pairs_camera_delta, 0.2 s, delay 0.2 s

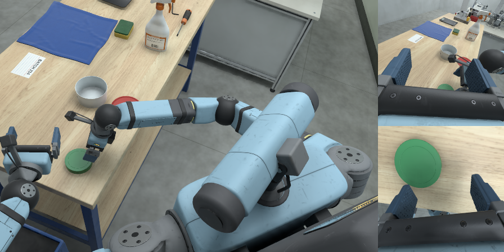R -317 62 1101, -46 51 73, 5 -80 59, 94. L -389 23 841, -10 -77 63, 98 2 18, 94. Camera 1926, 16 -58 -79

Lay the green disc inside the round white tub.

R: position x=-12 y=+5 z=-5 rotation rx=-0.1 ry=-2.0 rz=-1.7
